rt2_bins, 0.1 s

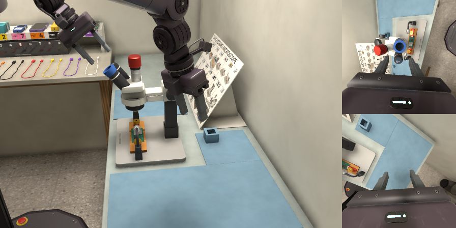R 618 -202 266, 26 1 -97, 57 -81 15, 60. L 368 85 337, 58 -1 -82, -82 3 -58, 56. Base. Camera 479 -889 655, 10 86 -49, 99 -12 -1

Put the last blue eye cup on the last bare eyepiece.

0 128 129 128 128 128 128 116 127 146 126 127 129 130 124 128 128 128
